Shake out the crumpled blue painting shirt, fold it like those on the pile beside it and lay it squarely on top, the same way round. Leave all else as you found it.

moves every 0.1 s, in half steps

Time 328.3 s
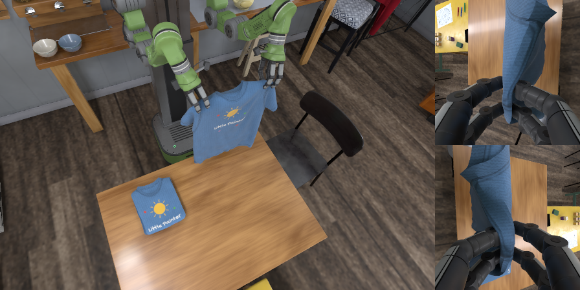C559 R496680391541587473539457419000t518497646i518510649m482507648r482492648e443678457 L560680421496587451461543581000t519505647i518490649m482491647r482505647e533677501

hold
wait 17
R491498517 L491498517
R485500530 L485500530
R481502539 L479500538
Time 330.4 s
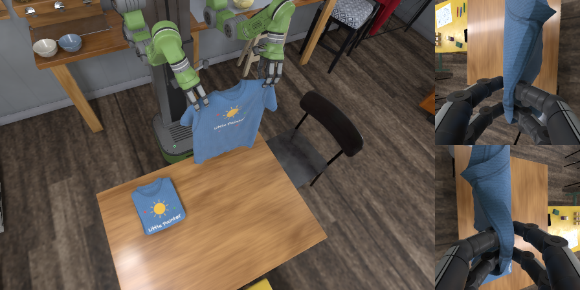C559 R495680392541587473539457419000t518497646i518510649m482507648r482492648e442678459 L560680423496587451461543581000t519505647i518490649m482491647r482505647e532677504

R479502543e487516524 L476502542
R477504544500500500500 L477504544
R476508542500500500500 L479508543500500500500
R476510542500500500500e486526527 L479508543497500499500e494510513
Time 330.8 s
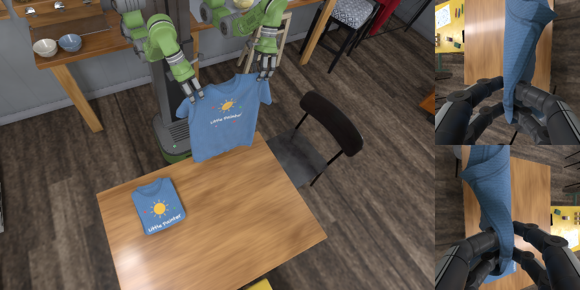C559 R490681402541587472539455419000t518497646i518510649m482507648r482492648e438682466 L554681433497587451461544581000t519505647i518490649m482491647r482505647e528681511

R477512544500500500500 L477512544
R479512543497500499500 L477514544
R479514543 L479514543499502498500
R480514540 L481512539
